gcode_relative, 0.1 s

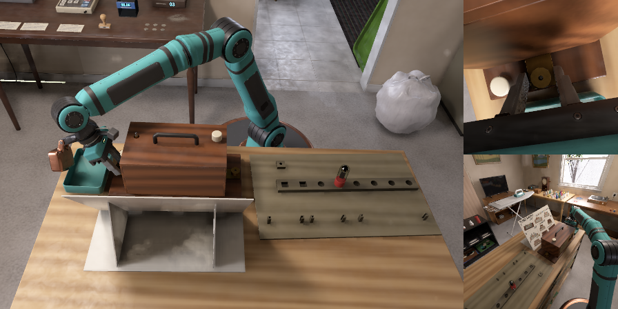R 496 -580 46, 6 45 -89, 99 -13 0, 37. Camera 1329 -368 954, -68 11 -72, 11 99 5

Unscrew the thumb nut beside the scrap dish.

G91 G1 X-0.8 Y-0.1 Z0.2 A0.0 B0.0 C-9.3 S37.2
